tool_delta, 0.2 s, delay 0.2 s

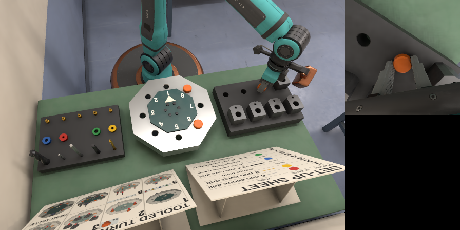R 371 718 515, -1 100 0, 54 0 84, 31. Camera 777, 2 88 47, 100 -3 0

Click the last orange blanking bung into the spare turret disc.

R499500493500499500470
